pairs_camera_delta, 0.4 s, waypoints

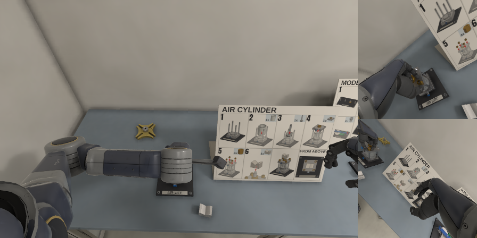R 378 125 408, 0 71 71, -26 -68 68, 34, tips 15 22 125, 23 71 125, 6 71 125, -10 41 66, -21 39 60. L 14 160 600, 1 70 71, -2 71 -70, 10, tips 15 -29 124, 15 -66 126, 6 -43 72, -10 -41 66, -21 -40 59. Base. Head 15 45. Camera 668, 0 -70 -71

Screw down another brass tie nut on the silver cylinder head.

R: position x=-2 y=+0 z=-1 rotation rx=+0.0 ry=+0.1 rz=-0.1 grip=-1 thumb thumb_x=+0 thumb_y=+0 thumb_z=+0 index index_x=+0 index_y=+0 index_z=+0 ring ring_x=+0 ring_y=+0 ring_z=-1 little little_x=+0 little_y=+0 little_z=+0 | L: position x=-1 y=+1 z=+0 rotation rx=-0.1 ry=-0.9 rz=-0.6 thumb thumb_x=+0 thumb_y=+0 thumb_z=+0 index index_x=+0 index_y=+0 index_z=+0 middle middle_x=+0 middle_y=+0 middle_z=+2 ring ring_x=+0 ring_y=+1 ring_z=+1 little little_x=+0 little_y=+1 little_z=+1 | base forward=+0 left=+0 turn_left=+0.0 | head pan=+0.0 tilt=-0.1
